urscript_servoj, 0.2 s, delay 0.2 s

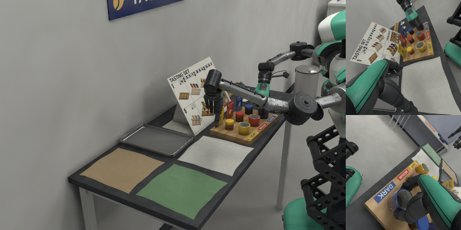R joints 80 67 -79 127 95 -54 -25, 386 -104 879, 0 0 -100, 18 98 0, 49, tips 15 13 125, 24 77 125, 5 77 125, -10 43 56, -22 42 51. L joints 91 39 -48 48 98 -107 -76, 595 307 1022, 0 0 -100, 0 100 0, 96, tips 15 12 123, 21 -106 124, 4 -106 125, -13 -107 122, -28 -104 102. Torso joints 211. Base. Camera 523 1688 1676, 16 -89 -42, -99 -17 -3
servoj([1.4034, 1.1691, -1.3859, 2.2237, 1.6496, -0.9503, -0.4349]) # right
rq_move(126) # right
set_thumb([0.015, 0.013, 0.125]) # right
set_index([0.024, 0.077, 0.125]) # right
set_middle([0.005, 0.077, 0.125]) # right
set_ring([-0.010, 0.043, 0.056]) # right
set_little([-0.022, 0.042, 0.051]) # right
servoj([1.5906, 0.6836, -0.8388, 0.8365, 1.7109, -1.8592, -1.3332]) # left
rq_move(0) # left
set_thumb([0.015, 0.012, 0.123]) # left
set_index([0.021, -0.106, 0.124]) # left
set_middle([0.004, -0.106, 0.125]) # left
set_ring([-0.013, -0.107, 0.122]) # left
set_little([-0.028, -0.104, 0.102]) # left
set_torso([0.211])
set_base([0.000, 0.000, 0.0000])

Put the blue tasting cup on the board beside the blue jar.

servoj([1.3885, 1.1660, -1.3948, 2.2194, 1.6325, -0.9356, -0.4393]) # right
rq_move(165) # right
set_thumb([0.016, 0.035, 0.121]) # right
set_index([0.023, 0.066, 0.123]) # right
set_middle([0.005, 0.067, 0.123]) # right
set_ring([-0.011, 0.042, 0.056]) # right
set_little([-0.021, 0.041, 0.051]) # right
servoj([1.5913, 0.6825, -0.8393, 0.8341, 1.7104, -1.8592, -1.3342]) # left
